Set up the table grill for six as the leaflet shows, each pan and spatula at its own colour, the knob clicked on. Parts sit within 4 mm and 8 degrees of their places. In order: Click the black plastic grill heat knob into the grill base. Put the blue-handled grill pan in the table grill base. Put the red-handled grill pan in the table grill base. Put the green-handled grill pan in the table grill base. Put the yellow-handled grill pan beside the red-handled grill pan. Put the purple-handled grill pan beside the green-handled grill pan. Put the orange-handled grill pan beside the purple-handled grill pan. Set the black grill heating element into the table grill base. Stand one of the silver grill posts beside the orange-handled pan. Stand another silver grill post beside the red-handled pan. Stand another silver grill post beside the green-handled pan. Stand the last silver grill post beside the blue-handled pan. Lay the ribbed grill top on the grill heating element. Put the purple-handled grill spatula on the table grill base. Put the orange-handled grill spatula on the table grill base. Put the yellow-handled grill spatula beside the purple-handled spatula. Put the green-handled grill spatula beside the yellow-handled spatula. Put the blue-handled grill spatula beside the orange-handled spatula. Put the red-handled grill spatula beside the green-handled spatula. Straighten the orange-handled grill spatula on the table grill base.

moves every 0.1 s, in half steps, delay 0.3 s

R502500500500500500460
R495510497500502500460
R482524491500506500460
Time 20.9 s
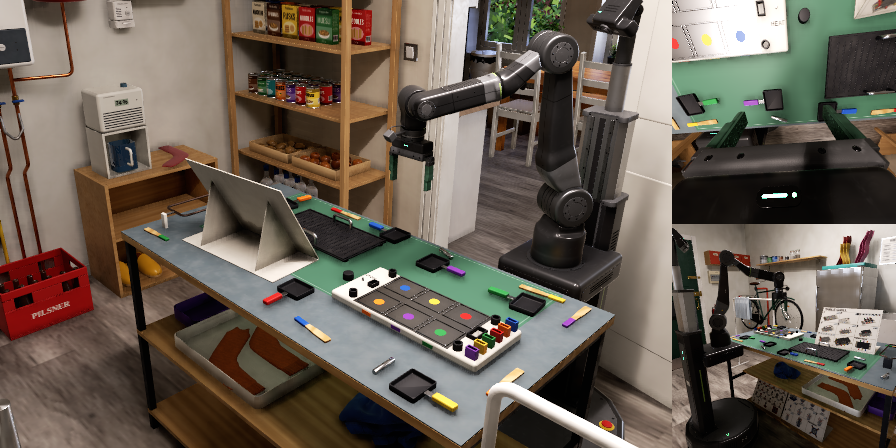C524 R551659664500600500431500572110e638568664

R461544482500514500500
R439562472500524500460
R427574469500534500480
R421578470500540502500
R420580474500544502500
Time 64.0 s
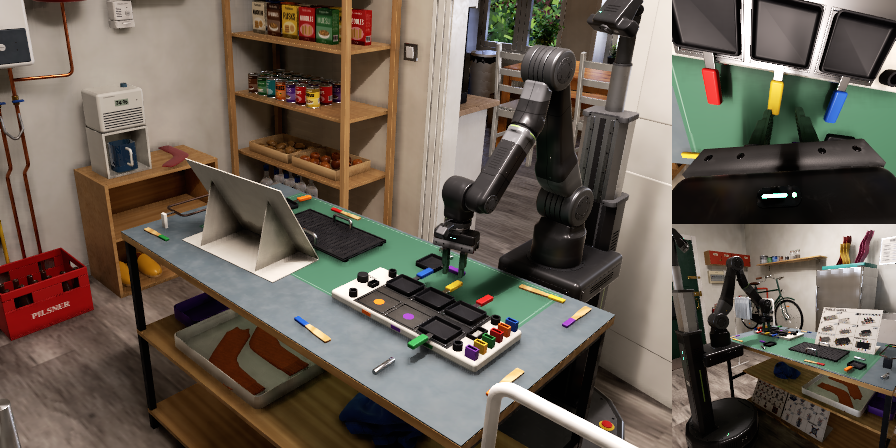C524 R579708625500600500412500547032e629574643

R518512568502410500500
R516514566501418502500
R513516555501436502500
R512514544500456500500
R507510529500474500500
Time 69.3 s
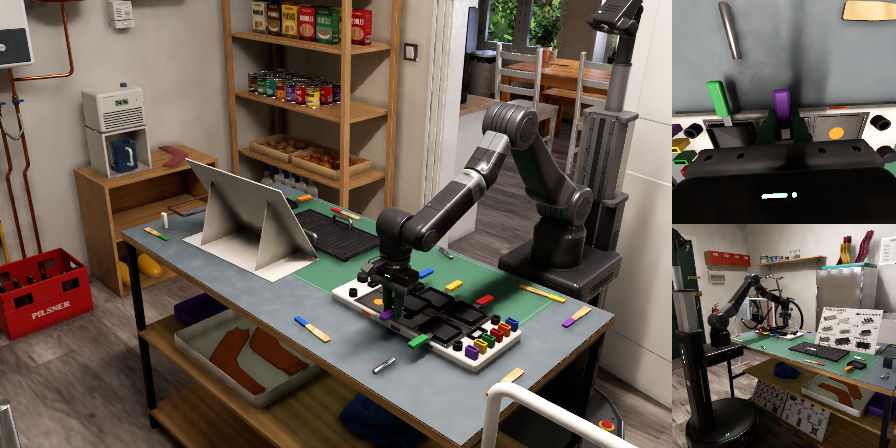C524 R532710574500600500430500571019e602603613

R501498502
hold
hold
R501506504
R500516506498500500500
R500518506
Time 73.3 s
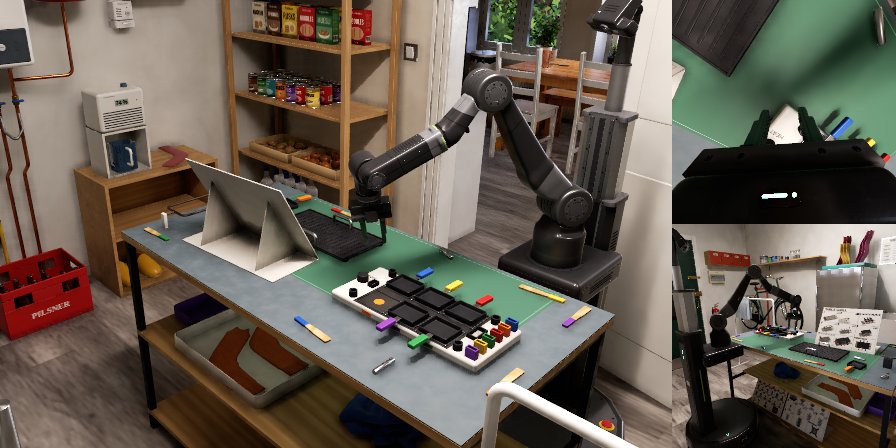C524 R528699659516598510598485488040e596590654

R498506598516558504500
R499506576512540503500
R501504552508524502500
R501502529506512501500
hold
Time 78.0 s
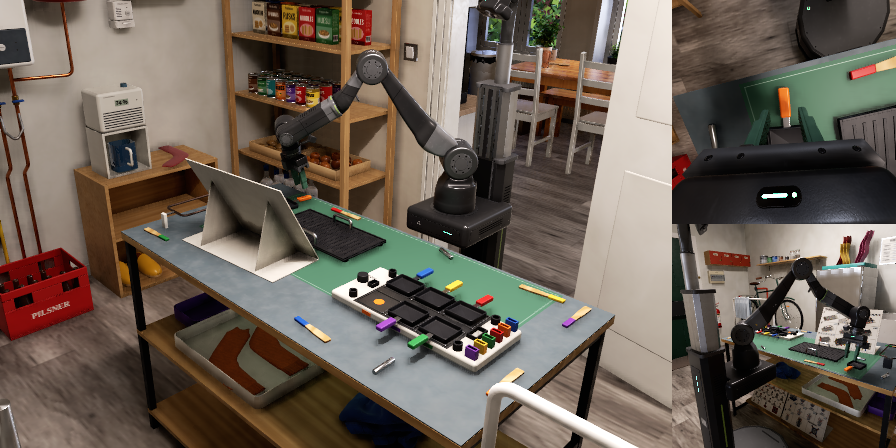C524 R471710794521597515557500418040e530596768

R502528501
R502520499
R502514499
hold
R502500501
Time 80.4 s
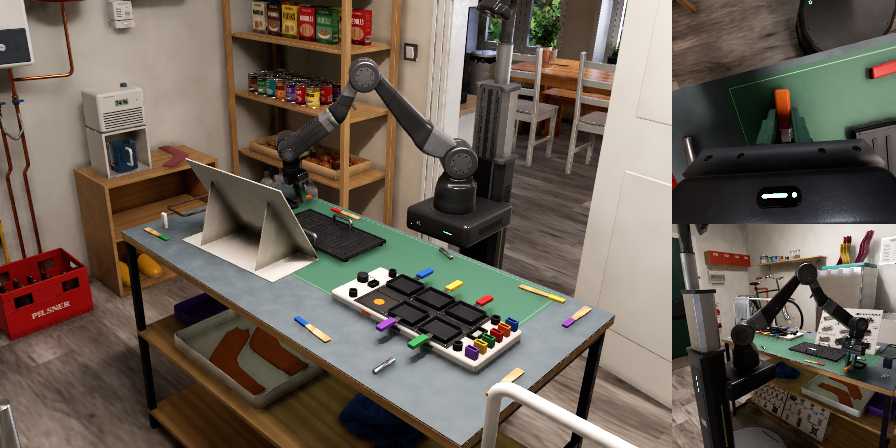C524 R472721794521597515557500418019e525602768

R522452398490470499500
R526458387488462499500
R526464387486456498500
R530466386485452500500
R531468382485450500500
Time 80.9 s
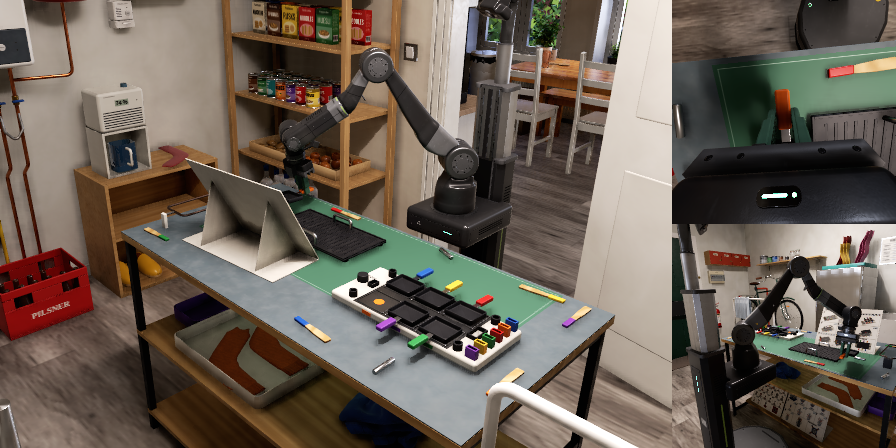C524 R475708779519597514571496429019e535592761

R529472381485446502500
R525476380485442502500
R528476379485440502500
R529476375486438505500
R531476374486436505500
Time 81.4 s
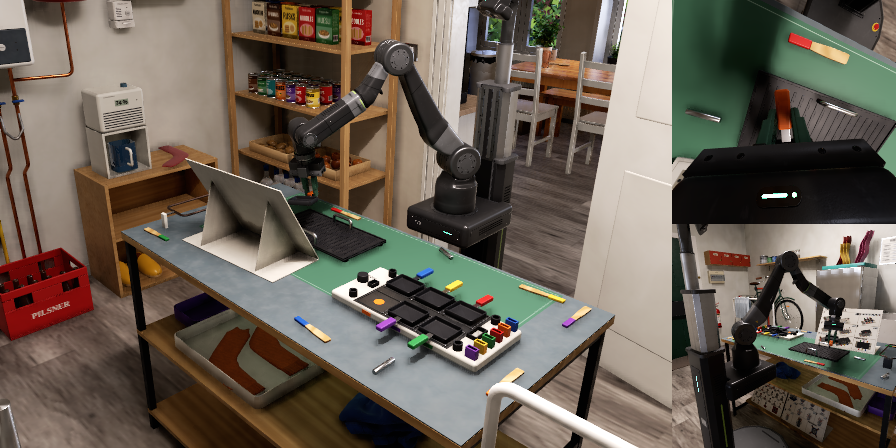C524 R482700747513599509595490469019e547585748

R532480372486434505500
R528484371488432507500
R525486372490432508500
R525488372490432508500
R525490372490430508500
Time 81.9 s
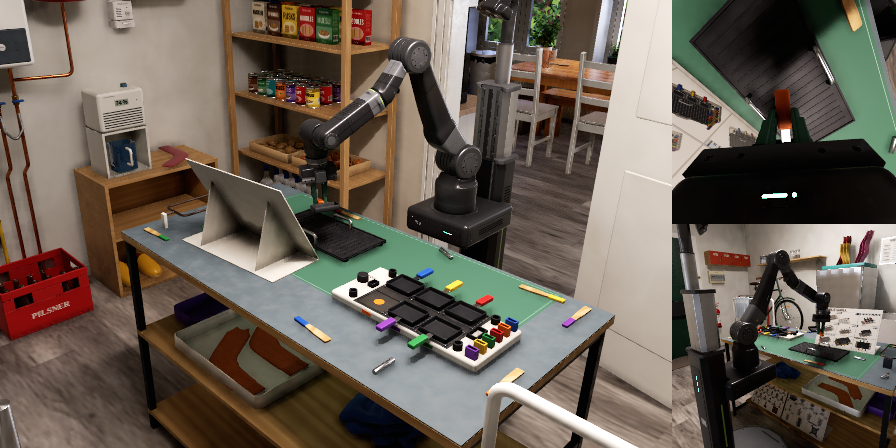C524 R489694713506600503595494529019e557582736

R523490374491430510500
R523492374493432511500
R525494374495434513500
R527500375495434513500
R528502377496436514500
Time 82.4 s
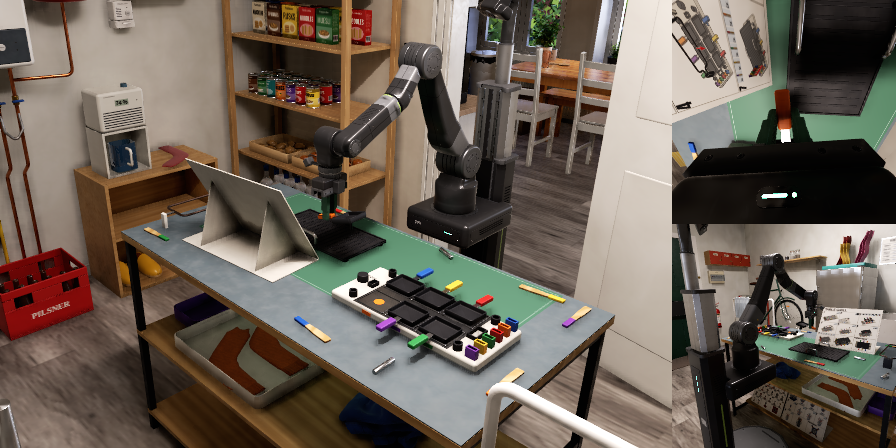C524 R496691678498600496557504582019e563584724

R527504381499440512500
R526508379499442512500
R523512374499444512500
R524516376500446515500
R527522381500450515500
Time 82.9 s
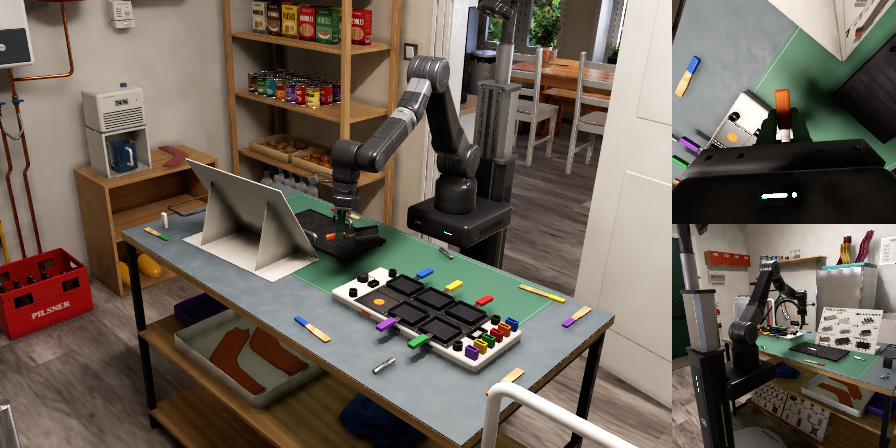C524 R503692643490599490499509600019e567592708

R527532387501454513500
R524542393501458511500
R520550406500466508500
R516552424500474508500
R511544449500482506500
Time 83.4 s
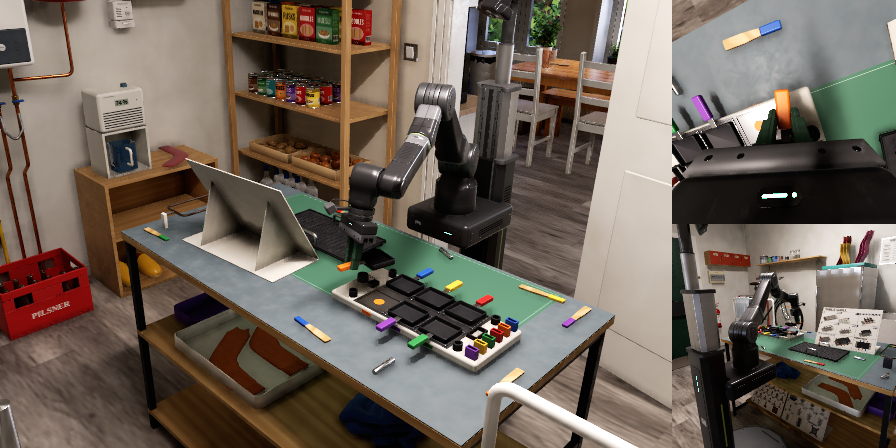C524 R510698609484598485450505586019e570608689

R506532470499490504500
R503514490
R502502501500498500500
hold
hold
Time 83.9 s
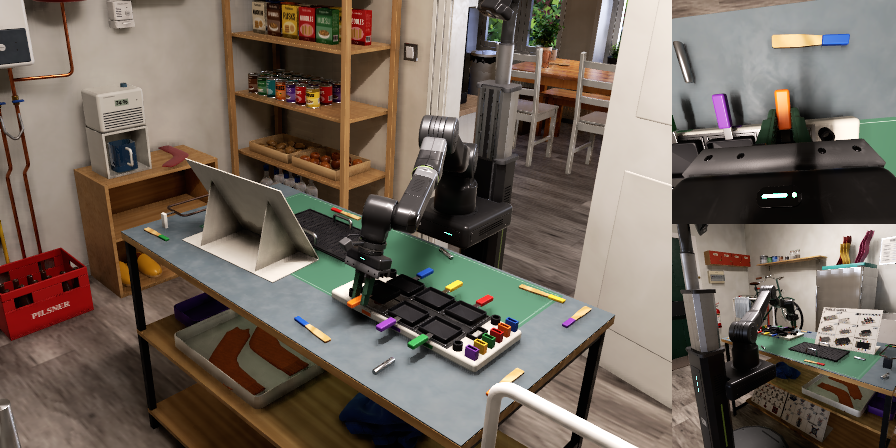C524 R514710590481597483432500573019e571626676

hold
hold
R498498506
R497498505
hold
R499496504
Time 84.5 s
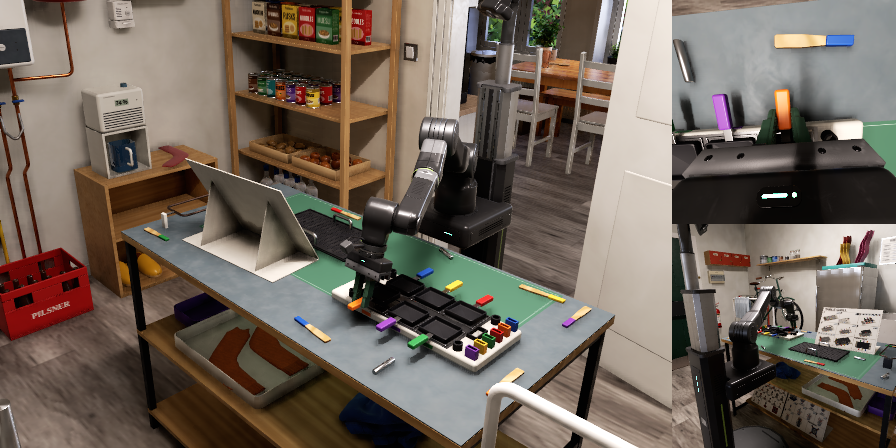C524 R514711590481597482431500572019e572627676

hold
hold
R501508502
R499518502498500499500
R499520502
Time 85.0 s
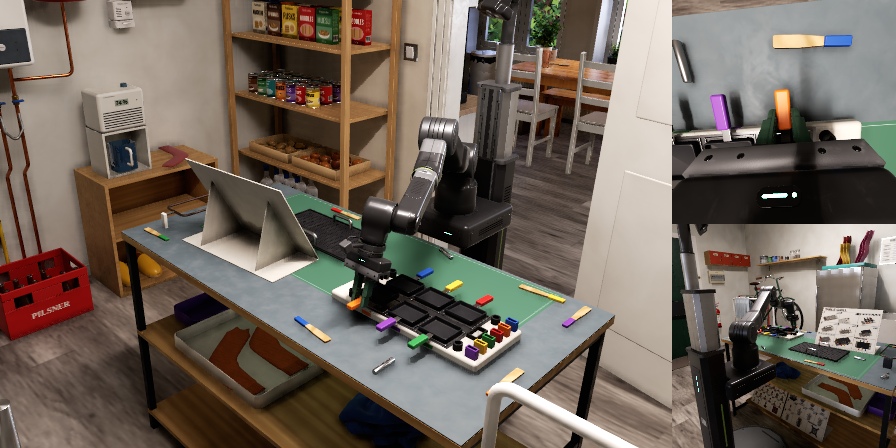C524 R514711591481597482431500572019e571626676

R501512504
R501504504
hold
hold
R501502502500500500515
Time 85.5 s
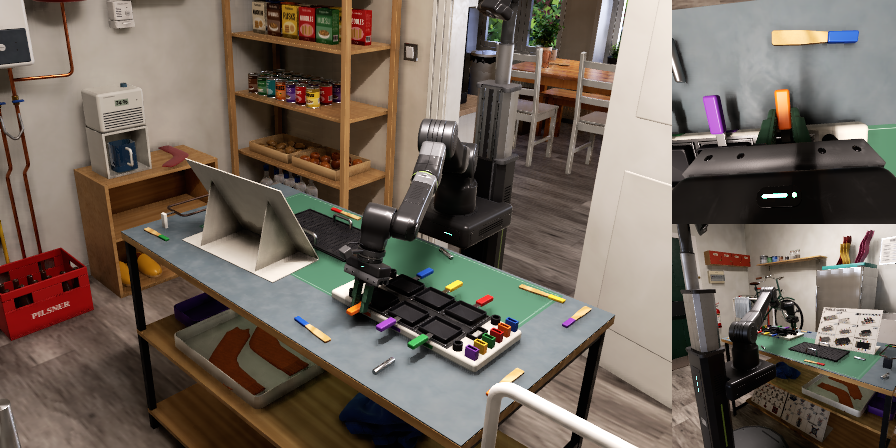C524 R514715591481596482431500572019e571628676

R501502502500500500513
hold
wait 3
R499486502
R498468501
R496460514
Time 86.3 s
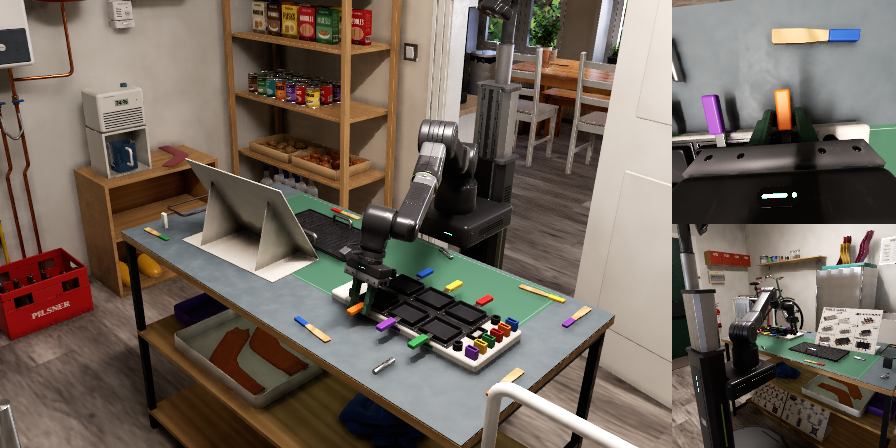C524 R514716591481597482431500572032e571628676

R491462533
R486468560501500498500
R479470590
R473474613502500499500
R468482624503500497500
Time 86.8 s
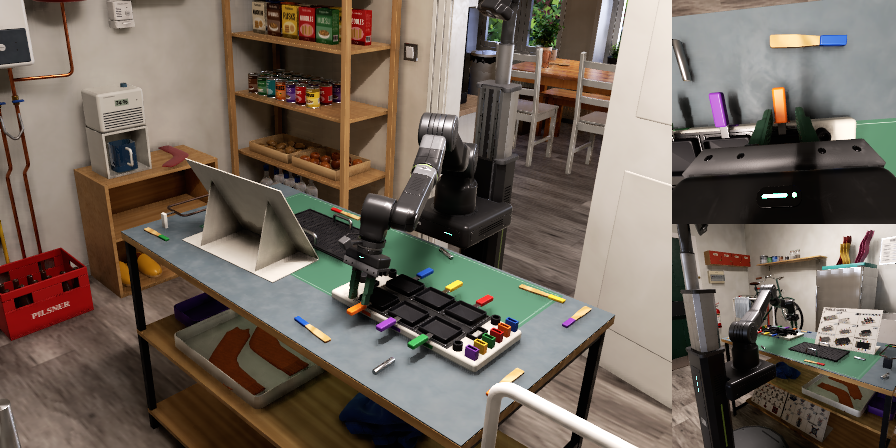C524 R513709593481597482431500572032e571623679

R465490625503500497530
R463494625503500497500
R463492625503500497500
R464490623505502497500
R466490623505502497500
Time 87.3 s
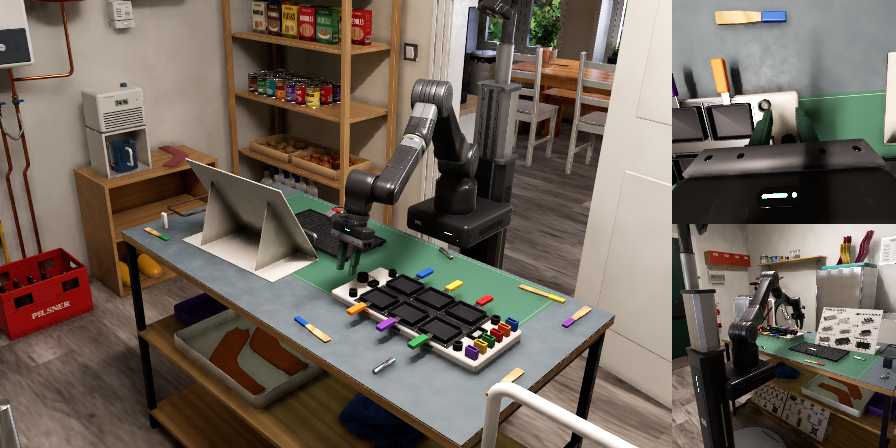C524 R505703623483597483431501572032e567602695

R466494623505500497500
R465496625505500497500
R463498625505500497500
R461496624503500497500
R459496624503500495500
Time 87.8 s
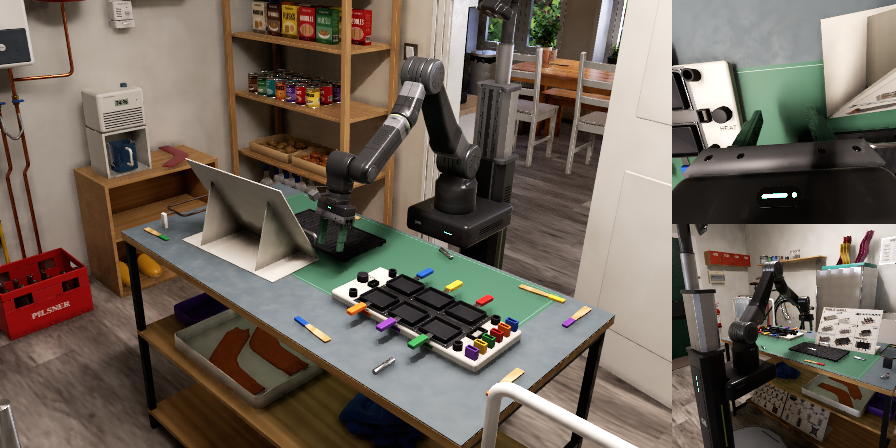C524 R495702656486598486431501572062e562591712

R459498624505500495500
R457500623505500497500
R458500621505500497500
R458500621505500497500
R456498619505500497500
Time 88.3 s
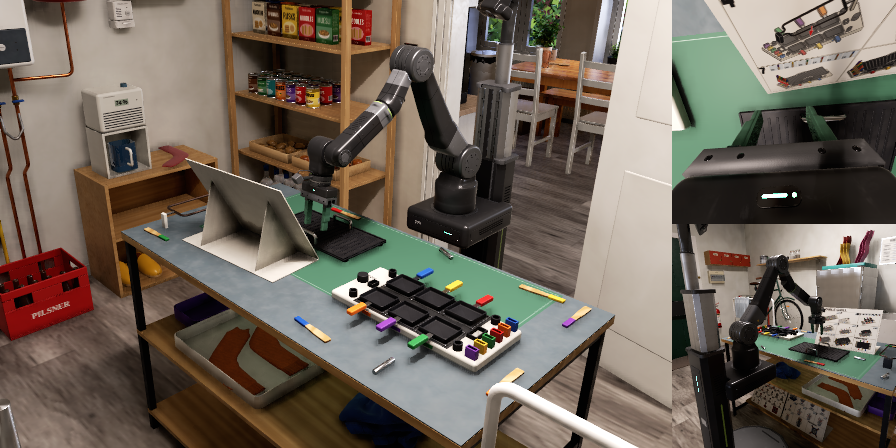C524 R484701690490599489431501572062e556586728

R457498617505500497500
R455500616505500497500
R453500616505502497500
R449500615505502497500
R443504613505500497500
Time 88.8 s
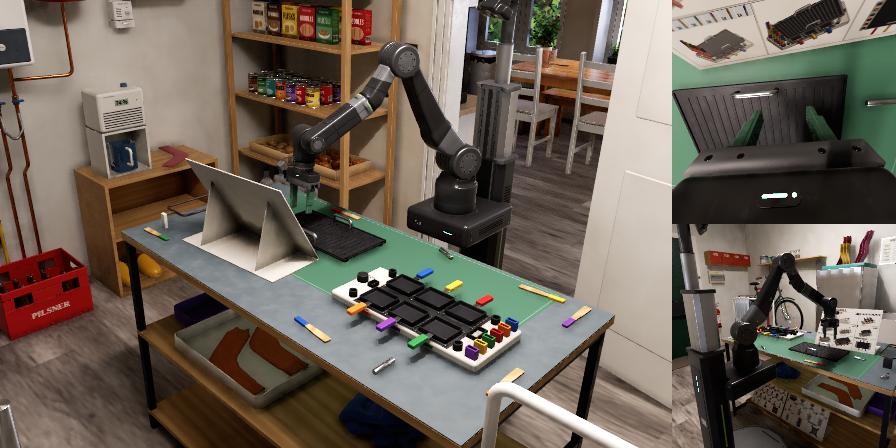C524 R472701723493599492431501572062e548586742

R440504612505500497500
R438504610505500497500
R437504607
R431506606502500499500
R424508602505500497500
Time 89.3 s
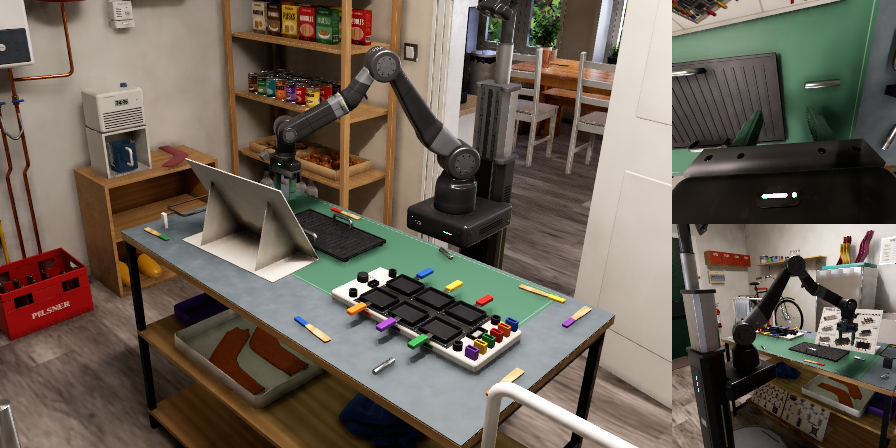C524 R456702755497600496431501573062e536592755

R417510596
R419510582502500499500
R423510567
R434510545502500501500
R449508528
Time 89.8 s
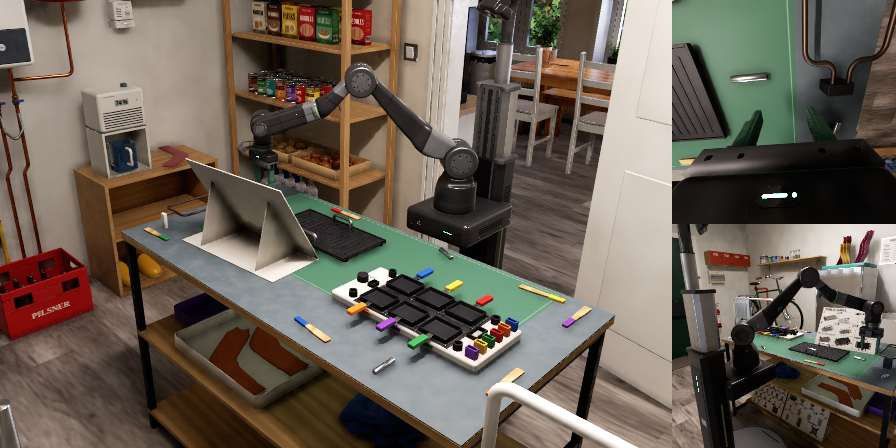C524 R436705783500600499431501572062e520609768

R470502513
hold
R500498500
hold
hold
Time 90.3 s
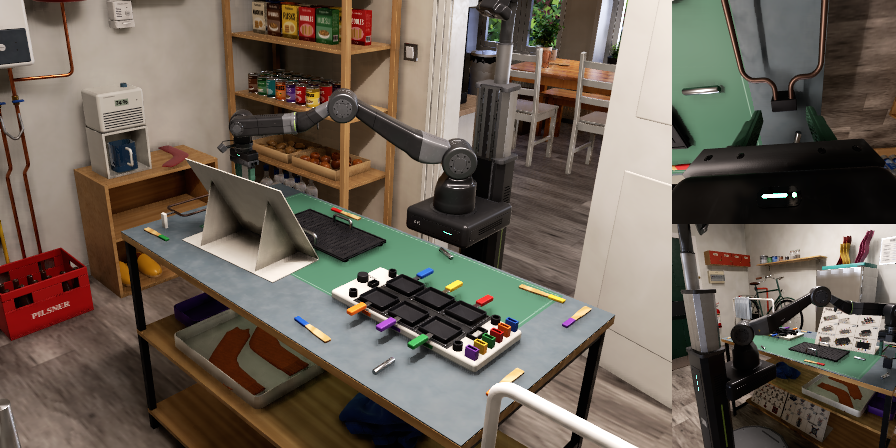C524 R419707795501600500431501572062e508629773

R501510496
R500522494
R500528494502500501500
R499526496
R502526499
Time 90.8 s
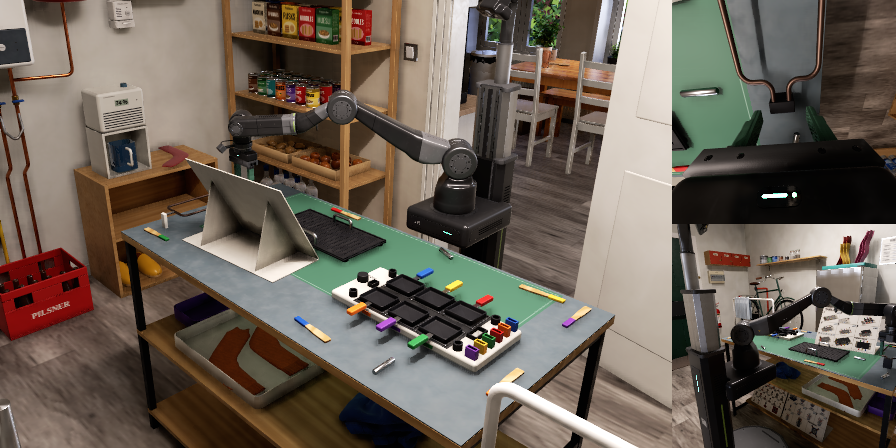C524 R419708795500600500431500572062e507630773

R504526499
R504524499
R502522499
R502518501
R502512501
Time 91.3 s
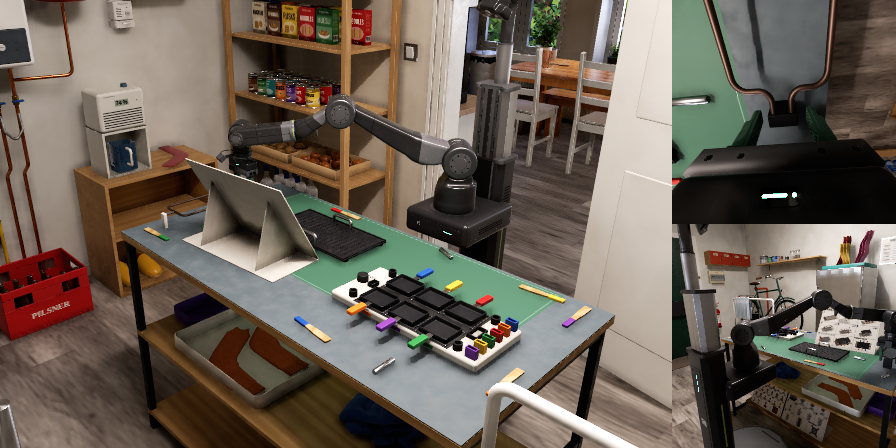C524 R418716794500600500431500572062e506633773

hold
hold
R502498499499500502460
R502498499499500502460
R504498501500500500460
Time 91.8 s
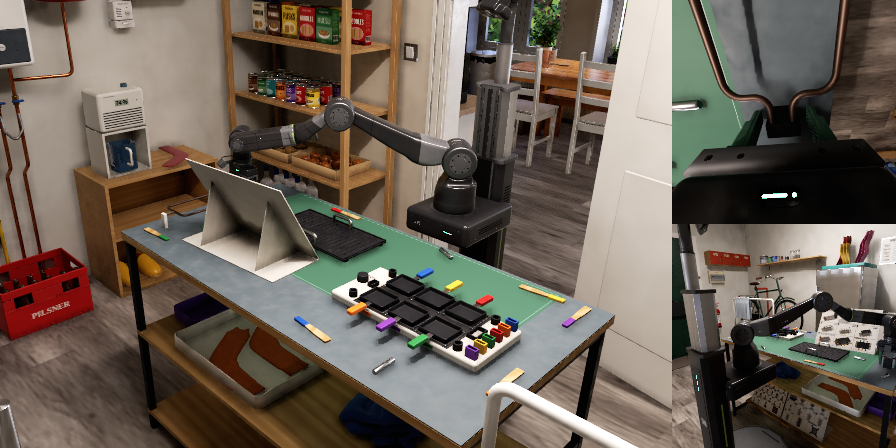C524 R418721794500600500431500572062e505635773

R504498501500500500460
R502498501500500500490
R502498501500500500490
R502498501500500500490
hold
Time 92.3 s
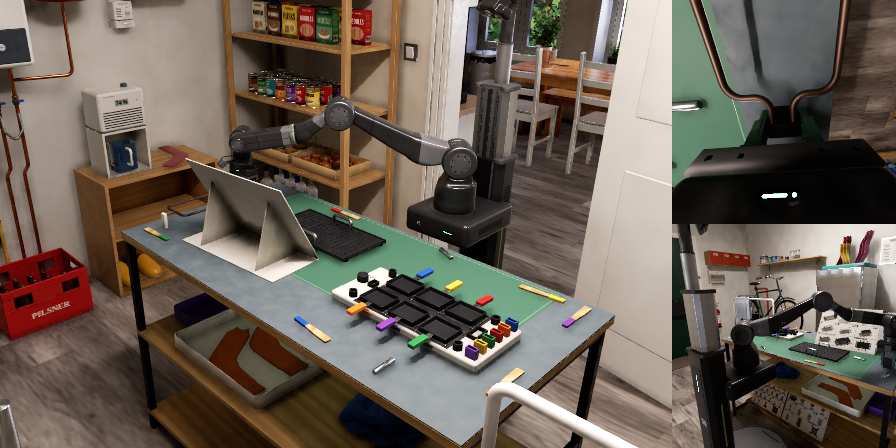C524 R419721794500600500431500572040e505635773

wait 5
R504498499
R505498497
R505498497
R505498497
hold
hold
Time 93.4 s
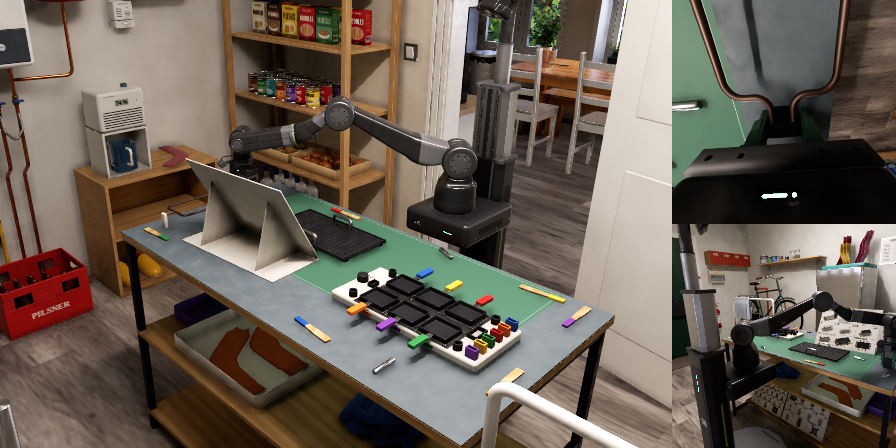C524 R419721794500600500431500573040e505635773

R502478499
R502456499500500500500
R501434496499504502500
R503420495499508504500
R508416492499510502500
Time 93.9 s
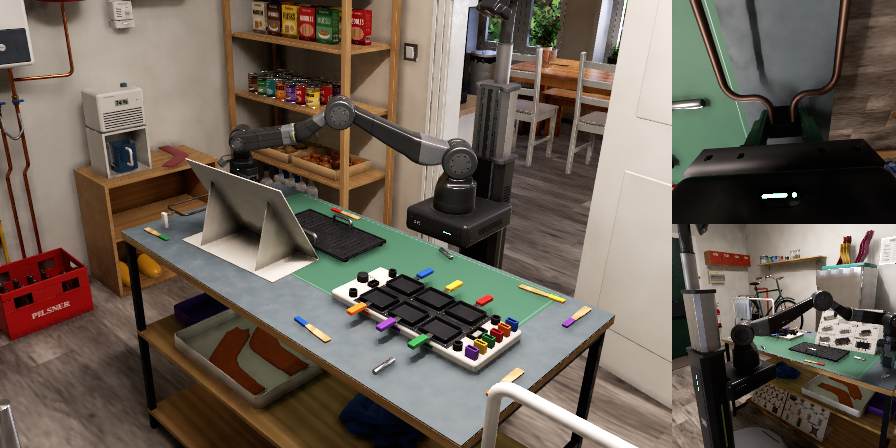C524 R419719793501600501431500572040e506634772

R514418487498512501500
R522422481498514501500
R530424473499514502500
R536430466499516502500
R539436461499516502500
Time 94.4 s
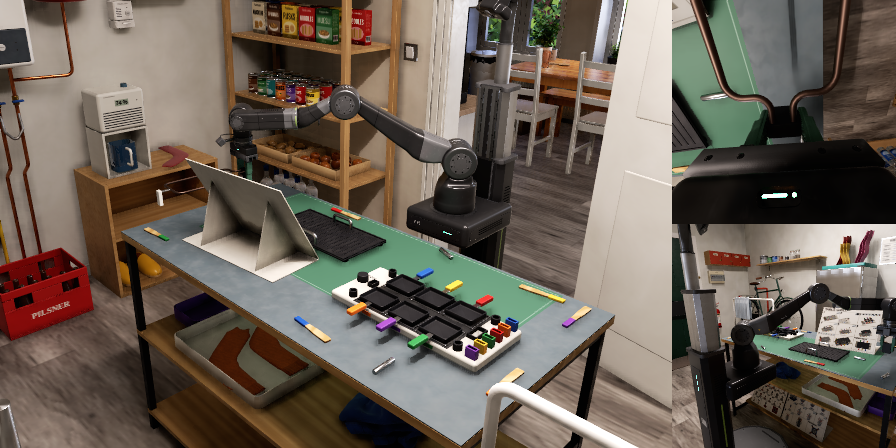C524 R421699791500600501438500578040e510625771

R544442458498516501500
R549448455497518503500
R550454451499520504500
R549460447499520502500
R552468443499518502500
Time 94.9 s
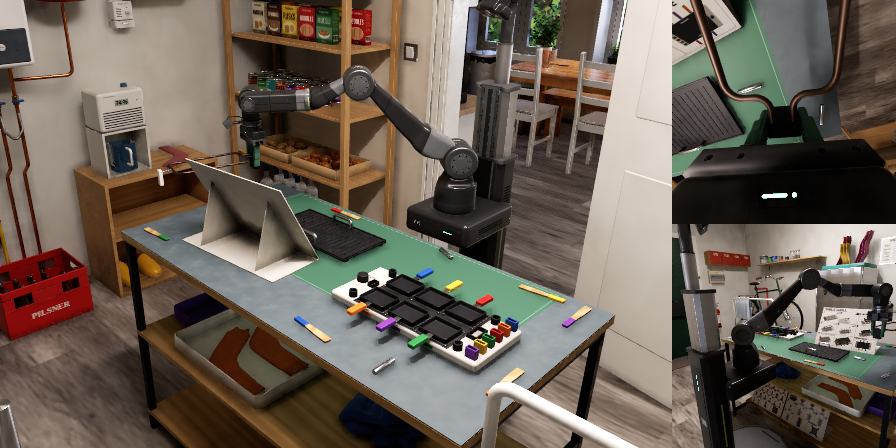C524 R431682781500600501451499587040e520608766

R554474444499520502500
R556478442498522501500
R555482442498522501500
R554484442499520504500
R557486440499520504500
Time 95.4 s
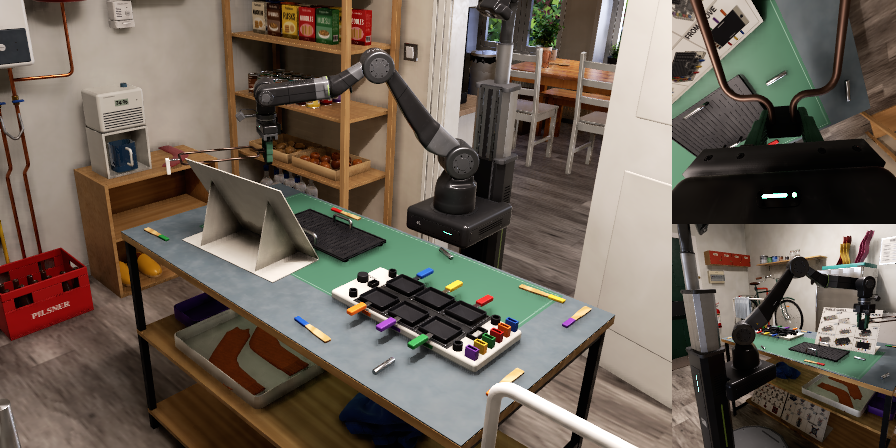C524 R445674766500600502470498596040e534593760

R557488439499522502500
R556490438499522502500
R555494440499522502500
R557496440499524502500
R557498439499524504500
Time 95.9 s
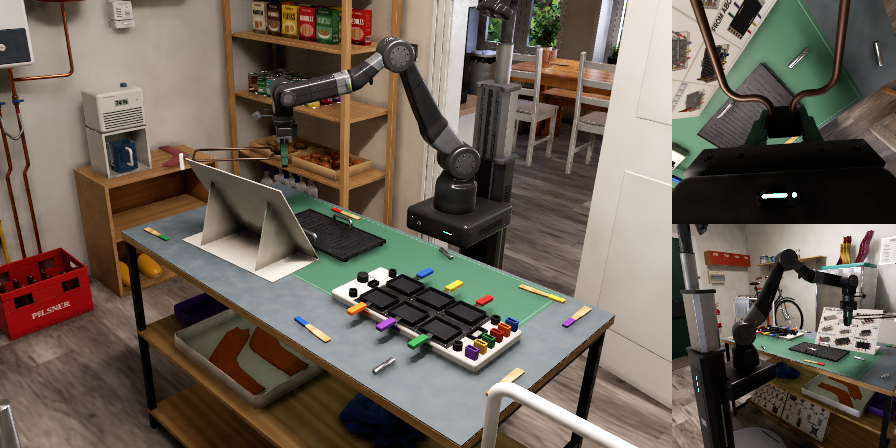C524 R460671749500600502492498600040e547584754

R557500439499522504500
R556502438499522502500
R553502439499522502500
R553502439499520502500
R553502439499520502500
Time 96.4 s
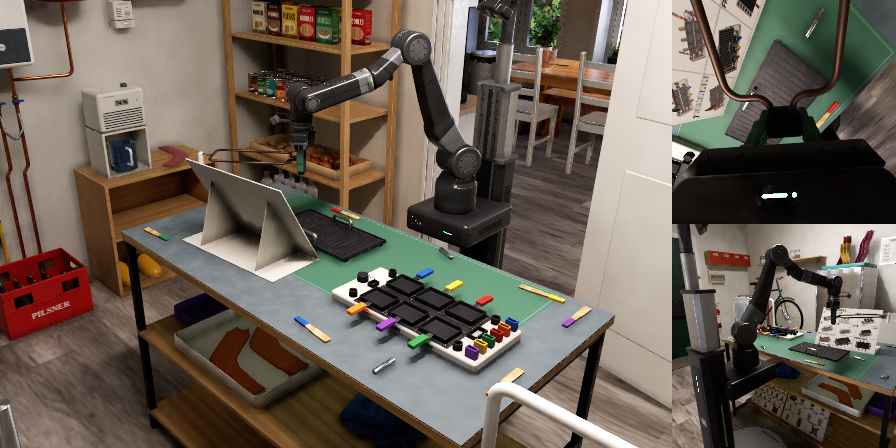C524 R475672733499600502515498599040e559578749

R553502439499522502500
R552504437499522504500
R554506438499520504500
R554508438499520502500
R554506438499520502500
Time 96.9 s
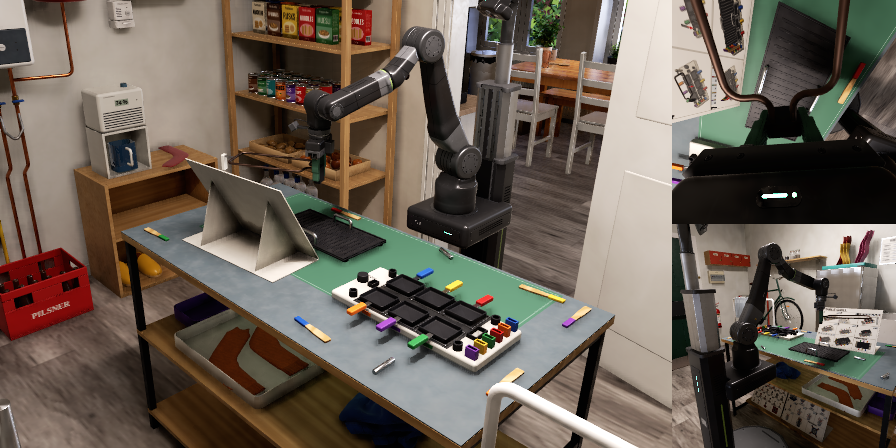C524 R489673716499600502537498593040e567575744

R554506436499518502500
R552508435499516502500
R550510435501516502500
R548512436501516502500
R547512438499516502500
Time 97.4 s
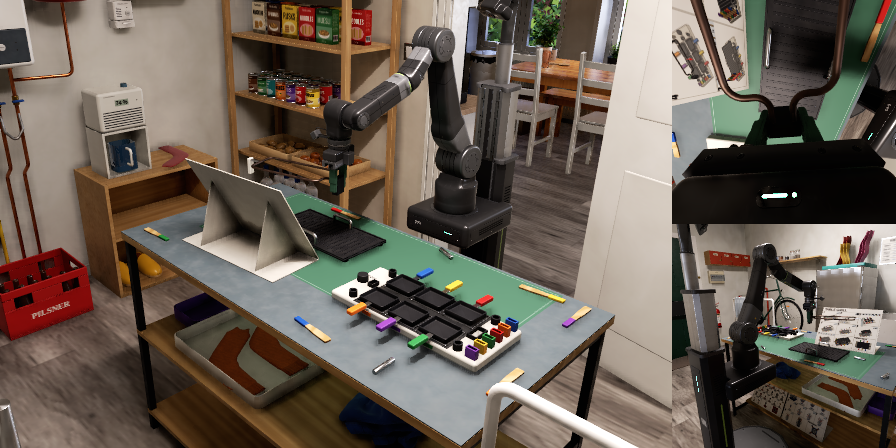C524 R503676698498600502554499584040e574574739

R547512438499514502500
R547512438499512502500
R547514438499512502500
R545514437499512502500
R545514437501508502500
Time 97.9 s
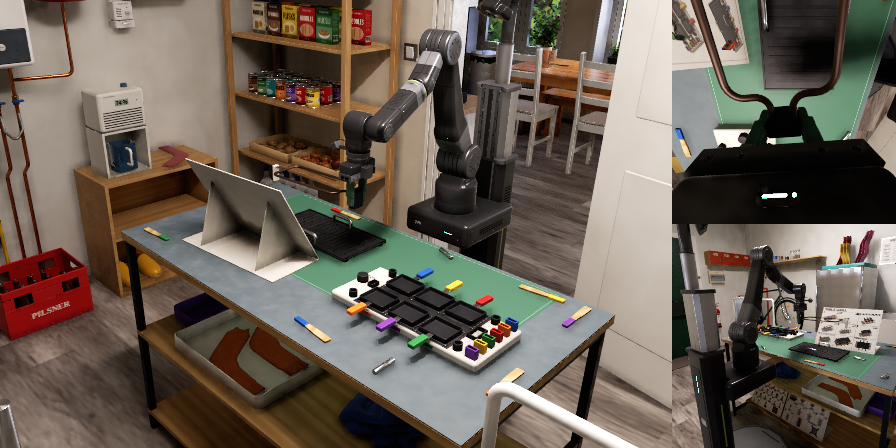C524 R516680680498600502567500575040e578575732

R543516439
R542516441
R543516439500500500500
R545516437
R543516437
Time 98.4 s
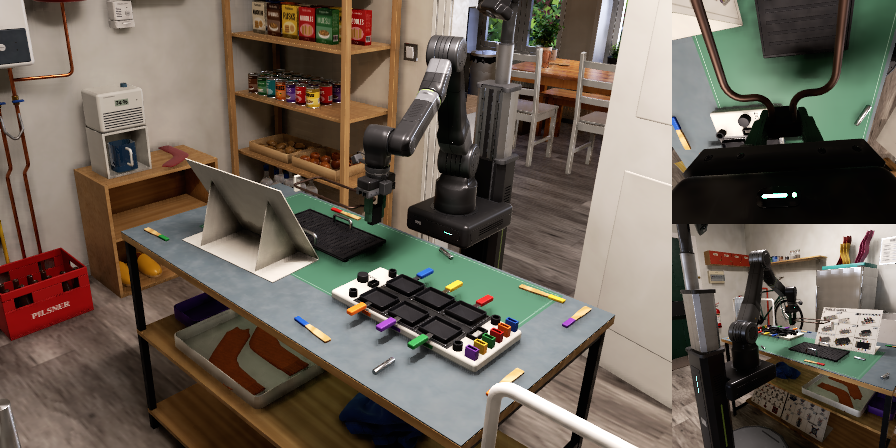C524 R528685662498600503572500569040e581578722

R540514436
R536516435
R536518433
R535518431
R532520432
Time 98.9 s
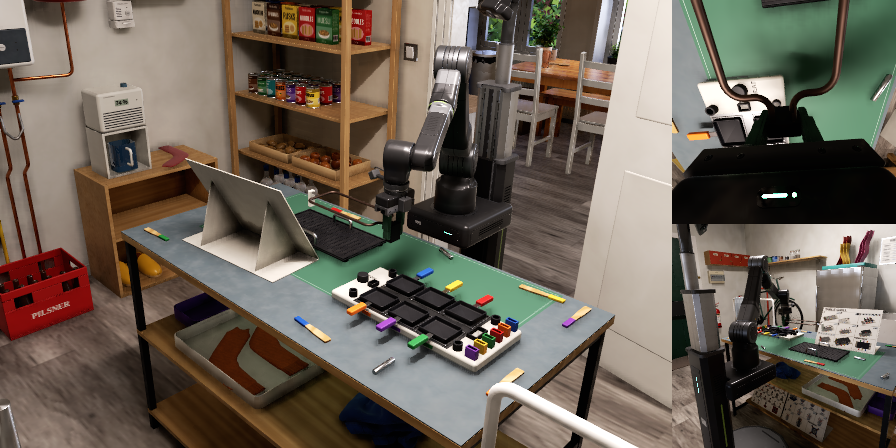C524 R540690644498600502572500569040e584584711

R528520433
R526520430
R525518428
R522518425
R515518425
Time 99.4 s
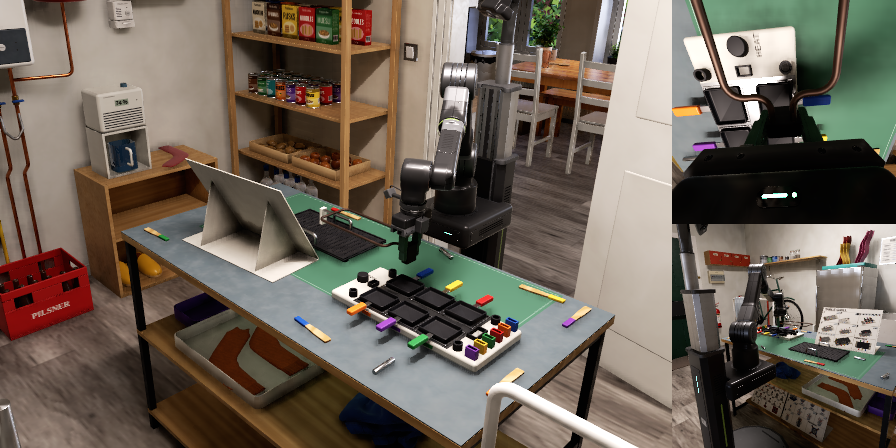C524 R549696624498600502572500569040e587593697

R509516426
R502514428
R498510444
R496506462
R496500482
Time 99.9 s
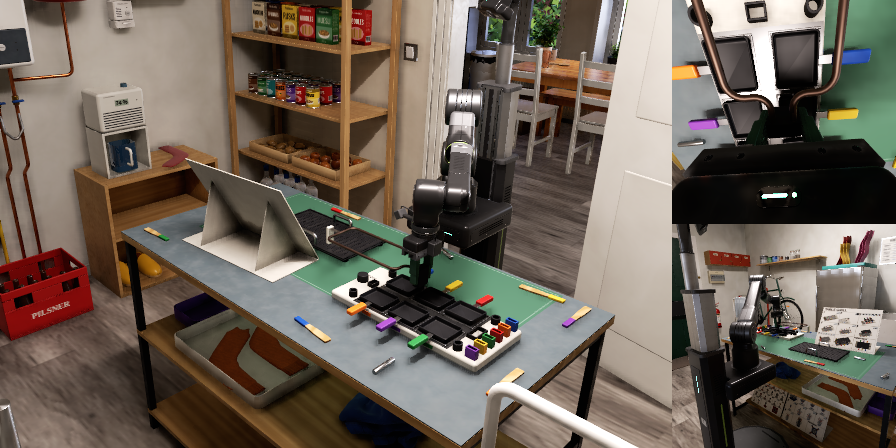C524 R553702603498600503572499569040e588608683

hold
hold
R499494504501500502500
hold
B500504500
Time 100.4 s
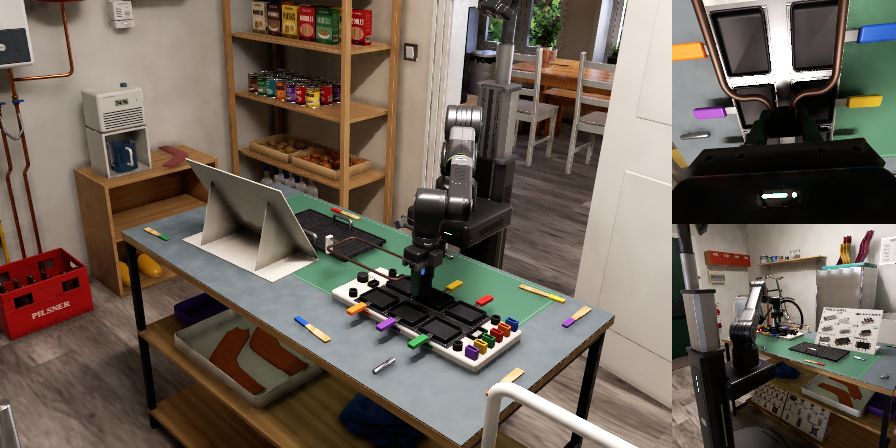C524 R553704595498600502572500569040e587618676

R501496504501500502500 B500514500
B500529500
R504498499503500503500 B500543500
B500553500
B500557500
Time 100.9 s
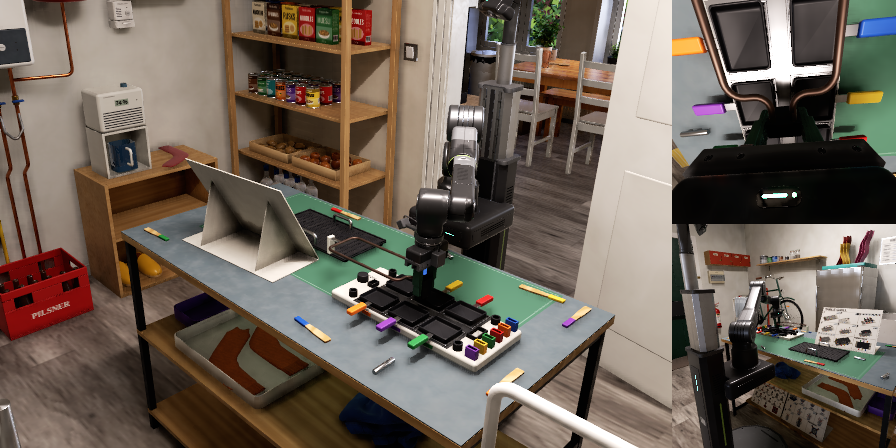C524 R555704593498600502572500569040e589618675

B500555500
B500549500
B501540500
B501527500
B500512500
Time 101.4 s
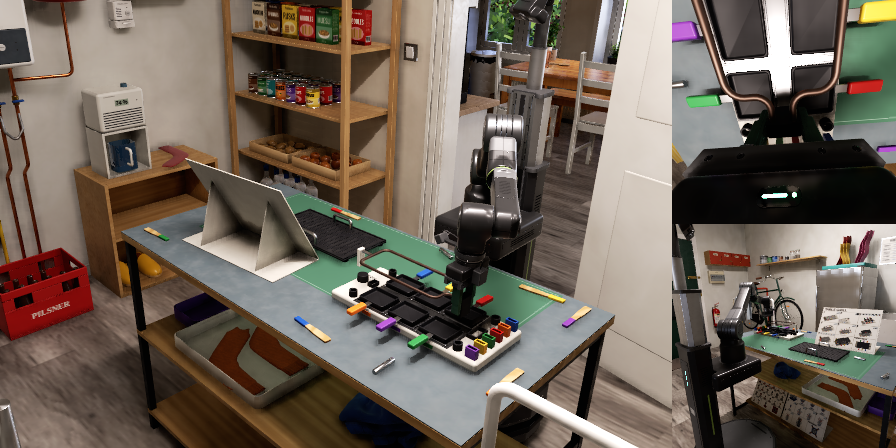C524 R576704571497600503572500569040e609618654

hold
hold
hold
hold
hold
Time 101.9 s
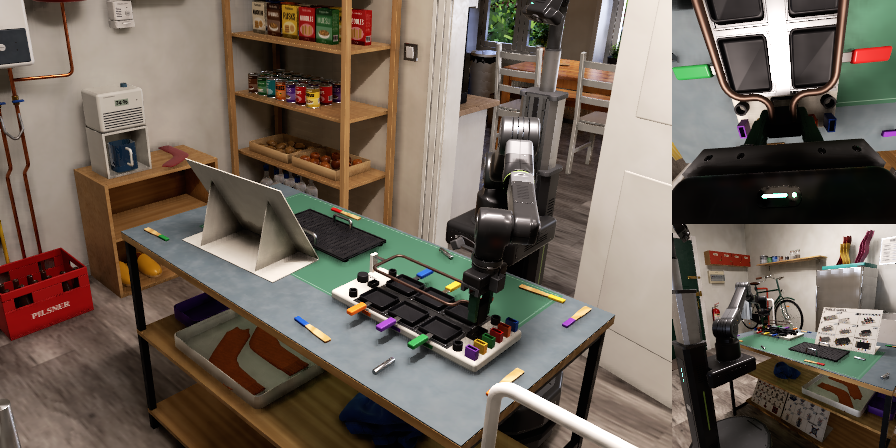C524 R582704565498600503572500569040e617618646

hold
hold
R501506502
R502518501
R502520501
R501514502
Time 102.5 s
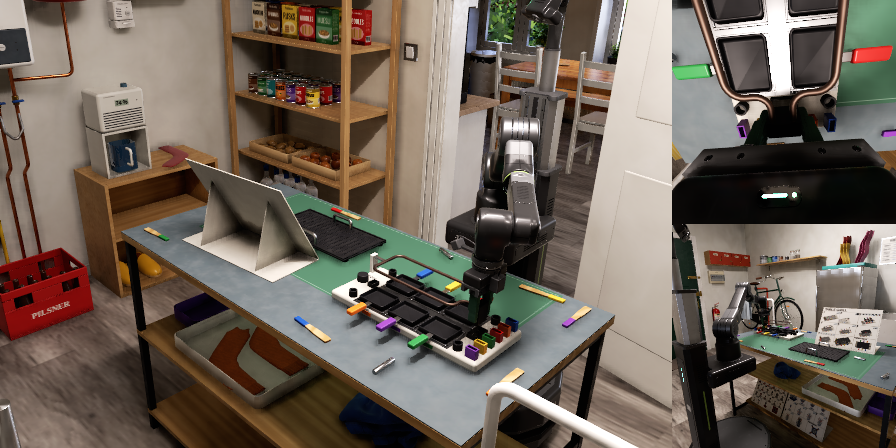C524 R582704565497600503572500569040e617618646

hold
hold
R499496502
hold
hold
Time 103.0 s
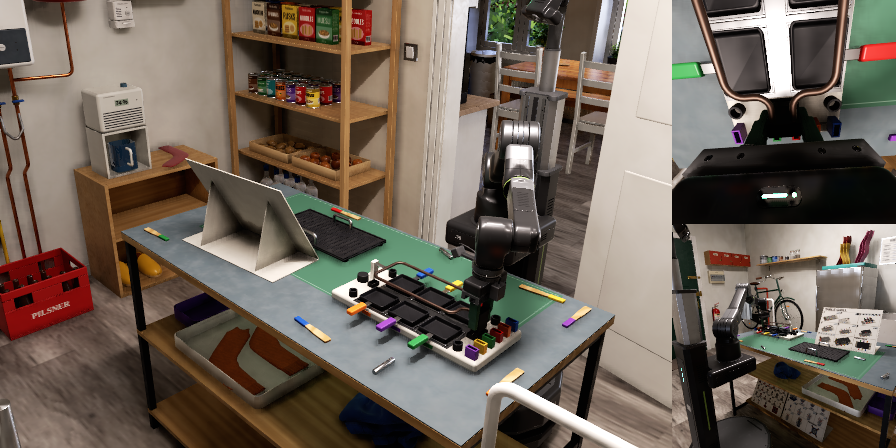C524 R582709564497600503572500569040e617620644

R498500506500500500500
R498504508
R498502506500500500500
hold
hold
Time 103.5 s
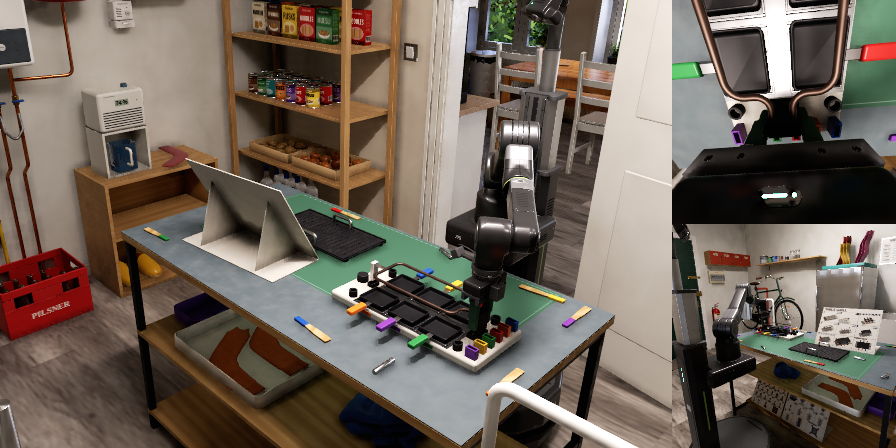C524 R582709565498600502572500569040e617620644

hold
hold
R498496506
R496496507
hold
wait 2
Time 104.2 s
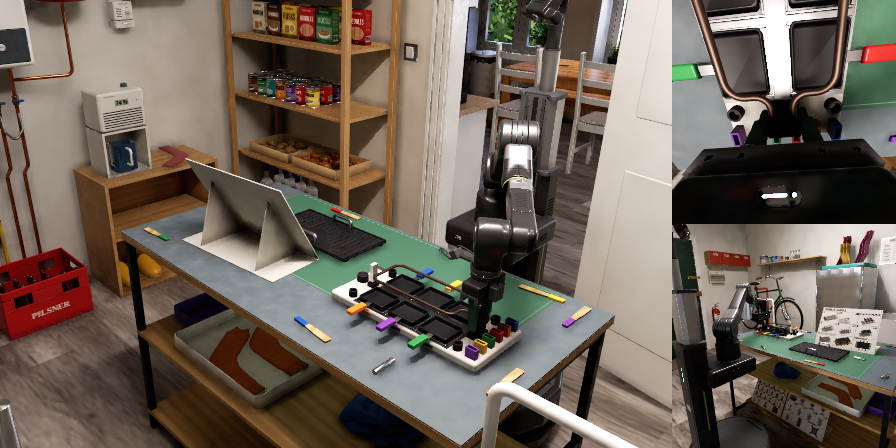C524 R582710565499600502572500569040e617620645

R501494502
hold
R501498502
R501502502
R501504502
R501504504
R499506504
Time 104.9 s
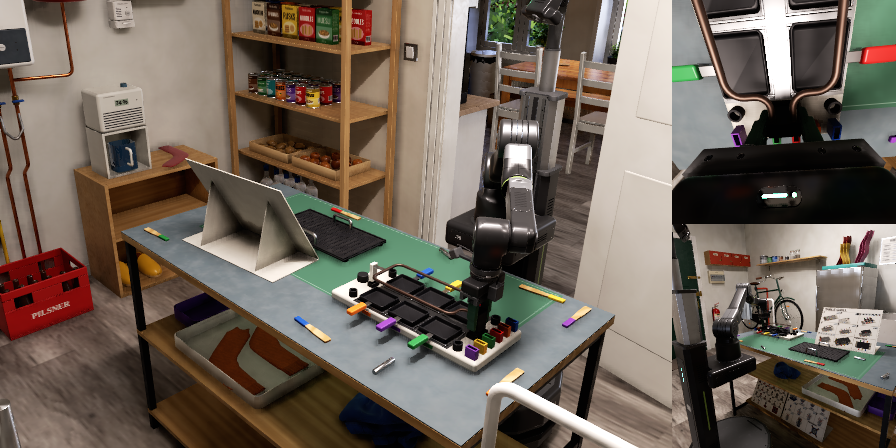C524 R582710565499600502572500569040e616620645

R499506504
R499504502
R499504502
R499504504
hold
